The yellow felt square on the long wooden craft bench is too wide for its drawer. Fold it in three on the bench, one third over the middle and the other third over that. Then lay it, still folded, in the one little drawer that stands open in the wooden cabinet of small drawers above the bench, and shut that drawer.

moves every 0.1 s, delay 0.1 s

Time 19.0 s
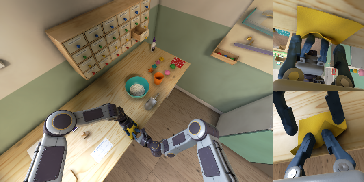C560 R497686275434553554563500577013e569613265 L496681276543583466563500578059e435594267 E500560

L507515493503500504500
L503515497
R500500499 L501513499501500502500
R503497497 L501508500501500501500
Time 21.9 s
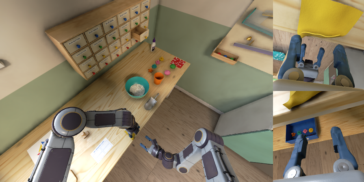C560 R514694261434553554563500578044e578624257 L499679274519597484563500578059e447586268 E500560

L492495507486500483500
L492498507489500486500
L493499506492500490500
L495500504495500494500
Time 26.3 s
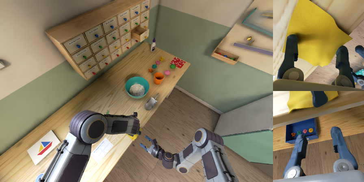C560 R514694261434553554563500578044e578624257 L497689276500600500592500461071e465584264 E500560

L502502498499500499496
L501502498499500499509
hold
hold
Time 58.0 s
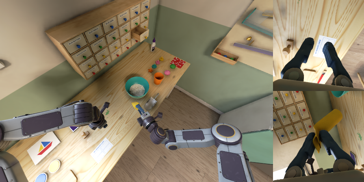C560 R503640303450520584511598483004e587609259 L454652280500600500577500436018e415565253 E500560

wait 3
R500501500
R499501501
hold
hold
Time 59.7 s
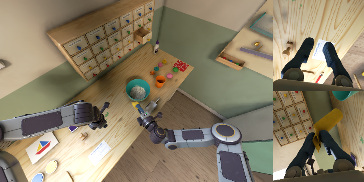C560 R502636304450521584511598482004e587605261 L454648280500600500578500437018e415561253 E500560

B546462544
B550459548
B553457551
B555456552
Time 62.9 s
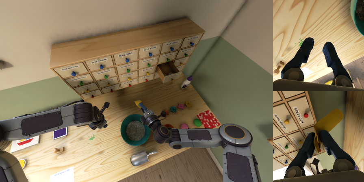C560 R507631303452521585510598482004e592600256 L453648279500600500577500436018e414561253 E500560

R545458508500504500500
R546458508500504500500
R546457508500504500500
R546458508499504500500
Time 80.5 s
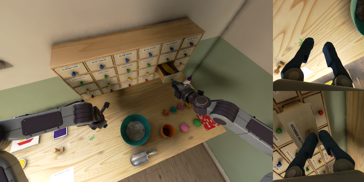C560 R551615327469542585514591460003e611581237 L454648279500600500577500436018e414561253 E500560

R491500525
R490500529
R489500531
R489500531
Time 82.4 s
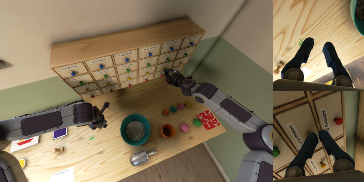C560 R544614348469542585514591460003e596580253 L454648279500600500577500436018e414561253 E500560

R499500503
hold
R499500503
hold
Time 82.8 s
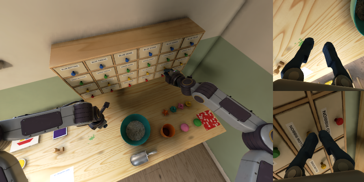C560 R544614349469542585514591460002e596580254 L454648279500600500577500436018e414561253 E500560

R500500501
hold
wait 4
R501500495500500500505
R504499488500500500515
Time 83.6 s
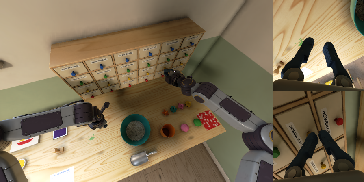C560 R544614349469542585514591460003e596580254 L454648279500600500577500436018e414561253 E500560

R508497475
R513493464500500500526
R517489455
R519488450500500500524
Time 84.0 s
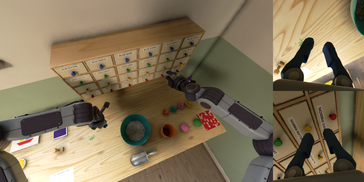C560 R546613340469542585514591461023e601580249 L453648279500600500577500436018e414561253 E500560

R517489452
R515491459
R509494474
R505497487
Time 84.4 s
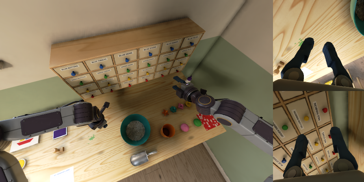C560 R552609324469542585514591461042e611579236 L453648279500600500577500436018e414561253 E500560

R501499496
hold
hold
hold
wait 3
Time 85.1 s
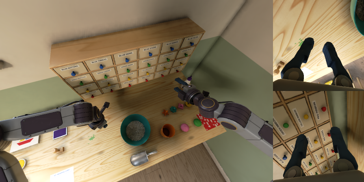C560 R553609322469542585514591461042e613579234 L454648279500600500577500436018e414561253 E500560

R501499500
hold
hold
hold
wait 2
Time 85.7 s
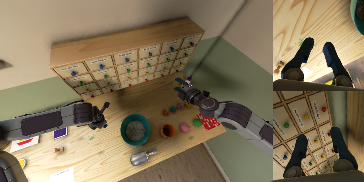C560 R553608322469542585514591461042e613579233 L453648279500600500577500436018e414561253 E500560

hold
hold
hold
hold
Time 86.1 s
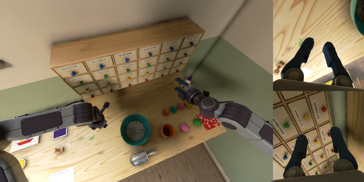C560 R553608322469542585514591461042e613579233 L454648279500600500577500436018e414561253 E500560

done
